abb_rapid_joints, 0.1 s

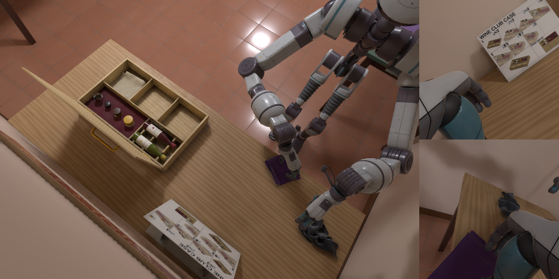R joints 67 29 -52 101 60 -69 -11, 689 21 870, 0 1 -100, 44 90 1, 54, tips 21 21 153, 30 95 154, 6 96 154. L joints 76 27 -36 88 32 -81 26, 897 171 1025, 8 -1 -100, -99 10 -8, 75, tips 21 -10 153, 30 -105 155, 5 -106 154. Torso joints 481. Base. Camera 1336 -141 2197, -37 -17 -91, -58 81 8
T_ROB_R: MoveAbsJ [67.2,29.5,-52.3,101.2,59.9,-68.8,-10.8], vmax, fine, tool0;
T_ROB_R: g_MoveTo 53.6;
T_ROB_R: Set_thumb [21.2,21.4,153.0];
T_ROB_R: Set_index [30.1,95.2,154.4];
T_ROB_R: Set_middle [5.8,95.6,154.4];
T_ROB_L: MoveAbsJ [75.7,27.1,-35.5,88.5,32.2,-81.4,25.9], vmax, fine, tool0;
T_ROB_L: g_MoveTo 75.0;
T_ROB_L: Set_thumb [21.0,-10.1,153.2];
T_ROB_L: Set_index [29.9,-105.3,154.9];
T_ROB_L: Set_middle [5.4,-105.8,154.5];
Set_torso [481.3];
Set_base [0.0,0.0,0.0];

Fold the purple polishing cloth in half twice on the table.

T_ROB_R: MoveAbsJ [67.1,29.5,-52.3,101.2,59.8,-68.8,-10.8], vmax, fine, tool0;
T_ROB_R: g_MoveTo 58.0;
T_ROB_R: Set_thumb [21.4,18.7,153.0];
T_ROB_R: Set_index [30.1,96.4,154.3];
T_ROB_R: Set_middle [5.9,96.9,154.3];
T_ROB_L: g_MoveTo 75.2;
T_ROB_L: Set_thumb [21.1,-10.3,153.2];
T_ROB_L: Set_index [29.9,-105.2,154.9];
T_ROB_L: Set_middle [5.5,-105.5,154.5];
